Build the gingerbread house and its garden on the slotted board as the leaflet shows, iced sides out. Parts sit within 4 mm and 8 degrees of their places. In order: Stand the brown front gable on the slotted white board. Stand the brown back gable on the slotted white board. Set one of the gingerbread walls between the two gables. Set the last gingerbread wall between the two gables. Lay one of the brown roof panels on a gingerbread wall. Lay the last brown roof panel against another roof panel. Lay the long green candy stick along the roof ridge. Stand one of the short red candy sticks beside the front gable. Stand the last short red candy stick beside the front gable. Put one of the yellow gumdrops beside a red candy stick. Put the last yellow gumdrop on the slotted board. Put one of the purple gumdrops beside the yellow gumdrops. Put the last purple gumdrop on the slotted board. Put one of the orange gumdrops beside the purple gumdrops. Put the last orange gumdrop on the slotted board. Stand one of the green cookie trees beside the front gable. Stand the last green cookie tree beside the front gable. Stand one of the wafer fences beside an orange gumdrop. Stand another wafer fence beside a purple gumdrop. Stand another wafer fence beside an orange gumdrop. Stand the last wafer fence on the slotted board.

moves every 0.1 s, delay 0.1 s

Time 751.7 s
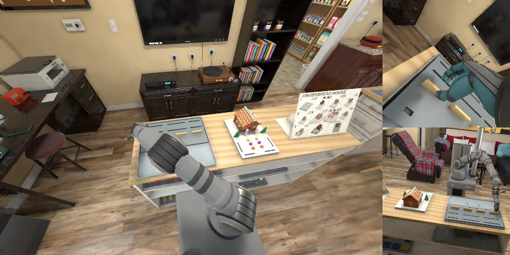C549 R432662371499600504482496598029t513519604i520560605m505560605e486578293

R503516501t500503500i500497500m500497500
R503522501t500505500i500495500m500495500
R503522500t500505500i500495500m500495500
R502515500t500505500i500494500m500495500
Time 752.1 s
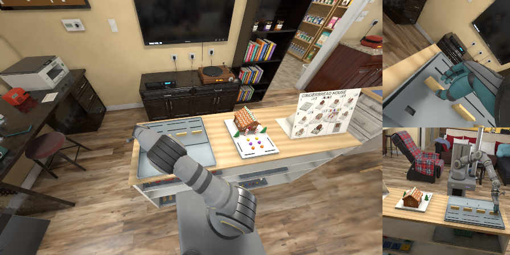C549 R433667371499600504482496598022t513522604i520556605m505556605e485580293

Rt500504500i500494500m500495500
R501503500t500504500i500494500m500495500
Rt500504500i500494500m500495500
Rt500504500i500494500m500495500
